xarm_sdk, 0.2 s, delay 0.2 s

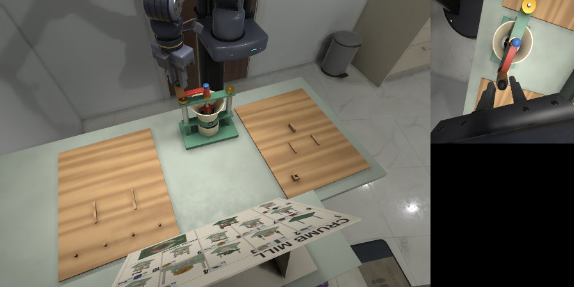R 481 -352 1113, -2 3 -100, 84 54 0, 32. Base. Camera 1036 -458 1582, -53 22 -82, 37 93 0
arm.set_servo_cartesian([481.0, -351.9, 1112.9, 179.8, -2.0, 122.4])
arm.set_gripper_position(247)
base.move(0.0, 0.0, 0.0)

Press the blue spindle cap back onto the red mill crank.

arm.set_servo_cartesian([481.6, -348.9, 1132.1, 179.8, -2.0, 122.4])
arm.set_gripper_position(193)
base.move(0.1, 0.1, 0.0)
